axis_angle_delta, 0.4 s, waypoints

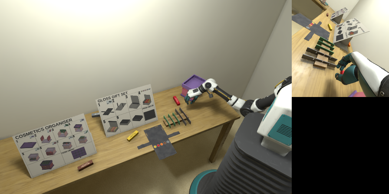R 544 -206 884, 14 7 -99, 72 68 15, 14, tips 15 32 125, 24 61 125, 7 61 125, -10 40 67, -22 39 59. Base. Camera 137 834 1981, 46 -56 -69, -78 -62 -2

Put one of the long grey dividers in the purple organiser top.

position: 0.0 0.0 0.0; gripper: 1.4; thumb: 0.0 0.0 0.0; index: -0.1 0.1 0.1; middle: 0.0 0.0 0.0; ring: 0.0 0.0 0.0; little: 0.0 0.0 0.0
base: -1.7 -5.2 9.9
